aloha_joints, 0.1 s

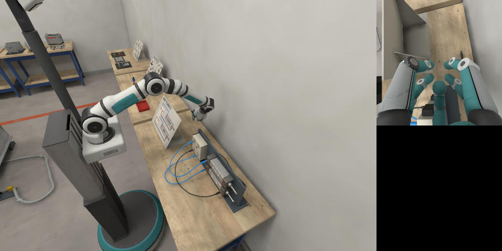R joints 2 61 67 37 64 41, 718 115 249, -7 55 -83, 43 -74 -52, 32, tips 0 -31 146, 29 -9 147, 12 17 147, 12 -17 93, -20 -6 147. Torso joints 920. Base. Camera 197 -819 1090, 33 68 -65, 90 -43 1
[0.035, 1.061, 1.163, 0.652, 1.114, 0.716, 0.20, 0.000, -0.031, 0.146, 0.029, -0.009, 0.147, 0.012, 0.017, 0.147, 0.012, -0.017, 0.093, -0.020, -0.006, 0.147, 0.920, 0.000, 0.000, 0.000]

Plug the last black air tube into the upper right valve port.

[-0.019, 1.158, 0.974, 0.593, 1.087, 0.835, 0.20, 0.000, -0.030, 0.146, 0.029, -0.009, 0.147, 0.012, 0.016, 0.146, 0.012, -0.017, 0.093, -0.020, -0.006, 0.146, 0.920, 0.000, 0.000, 0.000]
